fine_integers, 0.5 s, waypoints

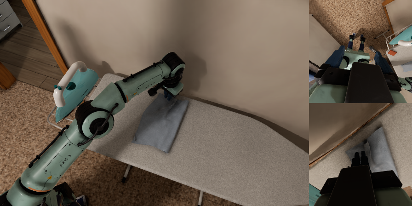R 133 -768 930, 5 -12 -99, -93 -36 0, 7. L 297 -21 1184, 0 0 -100, 0 -100 0, 94. Camera -203 -475 1596, 43 -28 -86, -45 -89 7
13302,-76795,92989,25243,-17408,1629,742,29656,-2093,118413,31395,14,-43,9400

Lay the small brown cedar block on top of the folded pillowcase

13779,-72023,93564,24802,-18273,1227,2339,29656,-2087,118413,31394,15,-41,9400
